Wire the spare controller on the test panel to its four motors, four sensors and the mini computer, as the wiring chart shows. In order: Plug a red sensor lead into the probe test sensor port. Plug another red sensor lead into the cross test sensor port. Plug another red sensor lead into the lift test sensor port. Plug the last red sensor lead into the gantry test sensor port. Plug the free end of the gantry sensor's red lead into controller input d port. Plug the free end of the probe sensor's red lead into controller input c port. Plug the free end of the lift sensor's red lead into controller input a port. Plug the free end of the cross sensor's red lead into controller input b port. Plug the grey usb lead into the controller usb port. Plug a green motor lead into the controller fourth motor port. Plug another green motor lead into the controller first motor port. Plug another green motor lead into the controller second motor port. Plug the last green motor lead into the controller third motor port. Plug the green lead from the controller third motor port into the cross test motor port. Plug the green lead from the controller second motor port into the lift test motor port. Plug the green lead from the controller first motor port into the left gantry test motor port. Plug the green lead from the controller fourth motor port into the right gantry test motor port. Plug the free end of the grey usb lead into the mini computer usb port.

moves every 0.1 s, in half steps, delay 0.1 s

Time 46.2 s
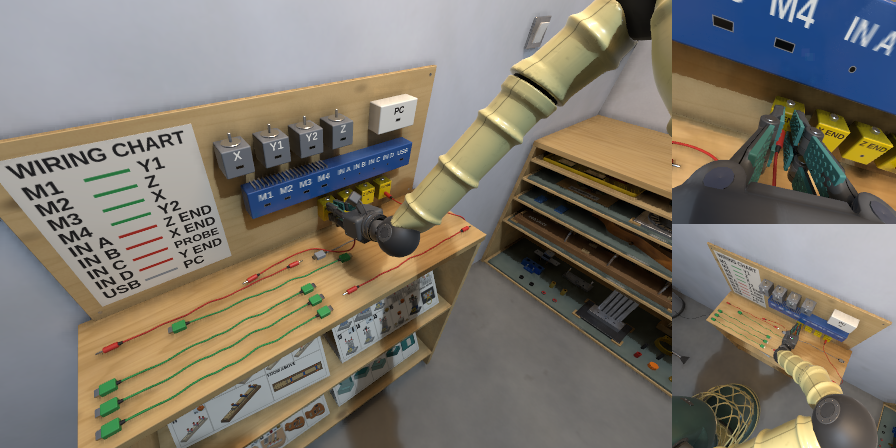C540 R498625407446532578582499557011e594505361

hold
R492500509
R494500506
R496500502
R499500497
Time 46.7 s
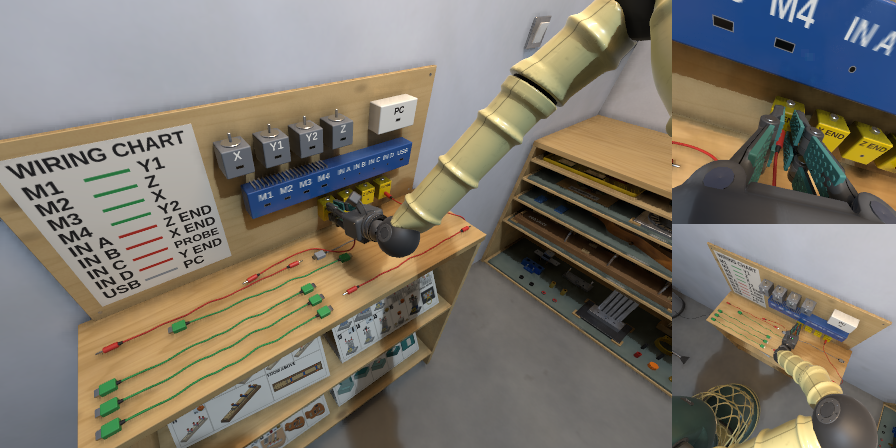C540 R498625407446531578582499557011e594506361

R500500496
R501500494
hold
R501500494
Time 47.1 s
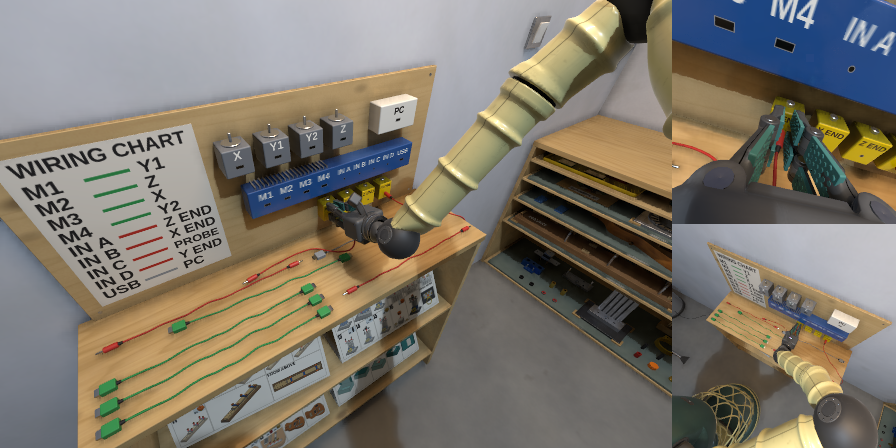C540 R498625407446530578582499557011e595506362

hold
hold
R501500494498498499523
Re499496497
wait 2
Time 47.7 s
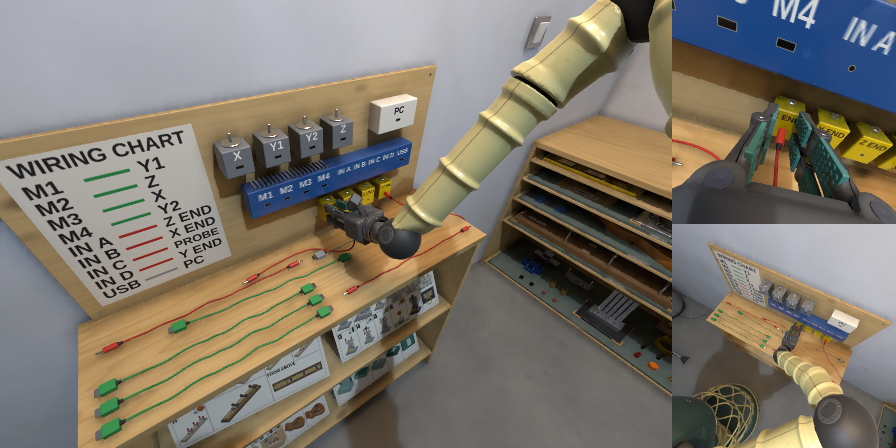C540 R499625406445531578582499558034e595506361

R501498498
R504494493
R507490488
R508488486
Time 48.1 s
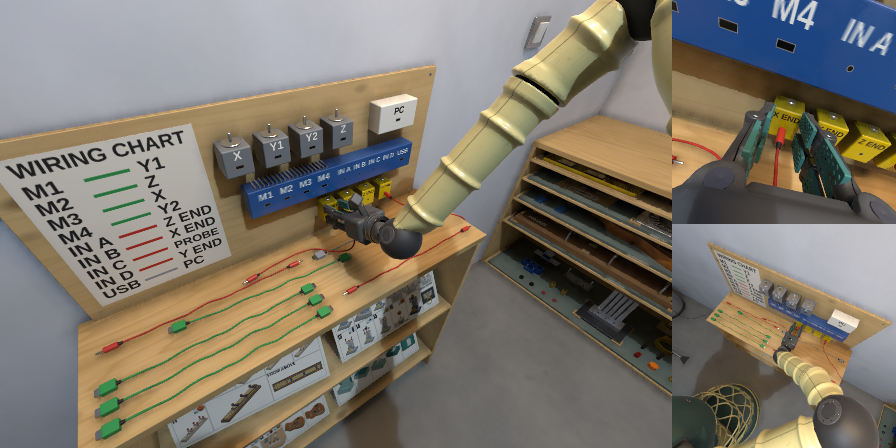C540 R499624405445531578582499558034e596505361

R509488485
R509486485
R508488486e506488494
R504490489e501490494
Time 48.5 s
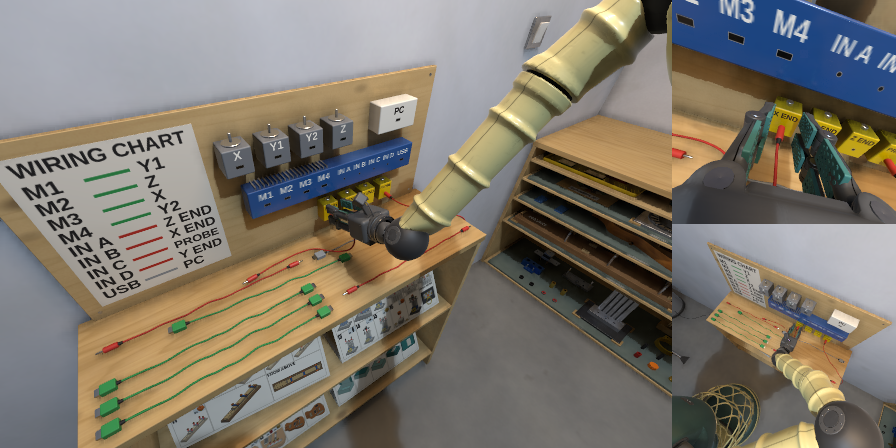C540 R501622402445531578582500558034e598502359

R501494494e502496497
Re501500498
hold
hold
